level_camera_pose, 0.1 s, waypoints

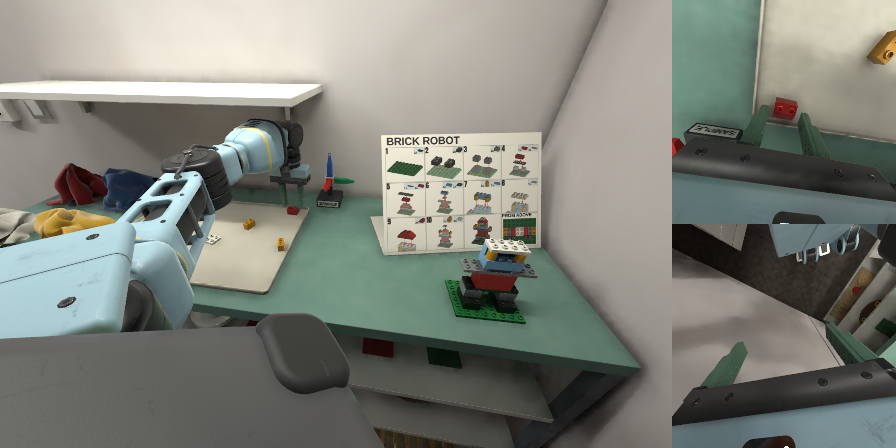R 271 101 -292, 0 100 0, -49 0 87, 110. L -137 383 714, -1 100 -1, -98 -1 19, 42. Base. Head 60 33. Camera 427, 0 55 84, 100 0 0
R568525177500600500451500587110 L466596428499600499402499519042 B500500500 E500500

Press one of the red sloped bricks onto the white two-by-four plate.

L466600428498600499402499521042 B500501500 E496500
